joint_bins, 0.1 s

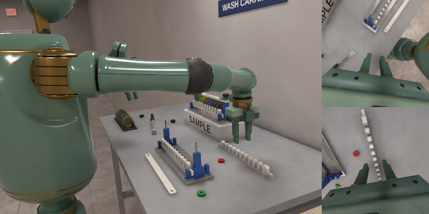R joints 90 24 -98 49 -115 93 96, 623 -247 86, 1 1 -100, 99 -15 1, 40. L joints 67 46 -48 129 131 -125 39, 381 153 222, 6 -29 -96, -98 -20 0, 25. Torso joints 357. Base. Camera -13 -845 434, 46 86 -24, 87 -48 -8

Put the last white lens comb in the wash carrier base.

124 124 128 121 128 126 126 92 128 128 128 128 128 128 128 57 128 128 128 128
